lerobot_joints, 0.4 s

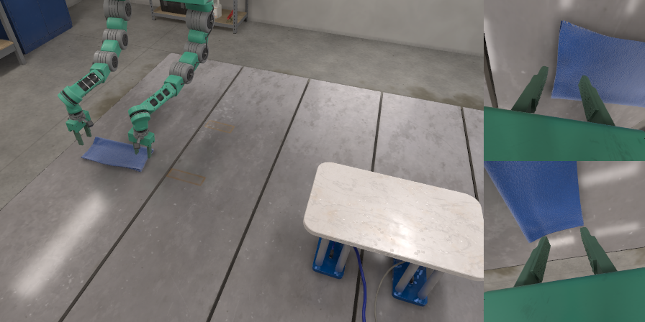R joints -8 39 21 39 42 -123 -39, 634 -143 93, 0 0 -100, 100 0 0, 56. L joints -7 24 39 31 44 -114 44, 601 139 43, 0 -11 -99, -1 -99 11, 56. Torso joints 63. Base. Camera 1732 938 1224, -71 -19 -68, -27 96 2
{"right_j1.pos": -8.4, "right_j2.pos": 39.5, "right_j3.pos": 20.7, "right_j4.pos": 38.9, "right_j5.pos": 42.4, "right_j6.pos": -122.7, "right_j7.pos": -39.1, "right_grip.pos": 53, "left_j1.pos": -6.7, "left_j2.pos": 24.2, "left_j3.pos": 38.6, "left_j4.pos": 31.0, "left_j5.pos": 43.6, "left_j6.pos": -113.8, "left_j7.pos": 43.7, "left_grip.pos": 54, "t1.pos": 62.8, "forward.pos": 0.0, "left.pos": 0.0, "turn_left.pos": 0.0}

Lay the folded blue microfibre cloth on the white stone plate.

{"right_j1.pos": -8.4, "right_j2.pos": 39.6, "right_j3.pos": 20.7, "right_j4.pos": 38.8, "right_j5.pos": 42.3, "right_j6.pos": -122.6, "right_j7.pos": -39.1, "right_grip.pos": 53, "left_j1.pos": -7.5, "left_j2.pos": 25.6, "left_j3.pos": 35.3, "left_j4.pos": 30.0, "left_j5.pos": 41.3, "left_j6.pos": -109.4, "left_j7.pos": 43.1, "left_grip.pos": 54, "t1.pos": 62.8, "forward.pos": 0.1, "left.pos": 0.0, "turn_left.pos": 0.0}
